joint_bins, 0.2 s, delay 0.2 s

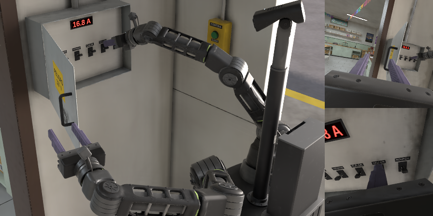R joints 118 -46 135 48 165 -42 29, 715 100 1347, 92 11 -38, 12 -99 0, 0. L joints -28 -58 -58 78 25 71 104, 228 637 1353, 96 -21 19, -21 -98 0, 55. Torso joints 533. Camera -681 1180 1974, 62 -63 -47, -70 -71 2

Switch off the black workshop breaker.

126 129 127 133 127 131 130 2 128 128 128 128 128 128 128 127 128
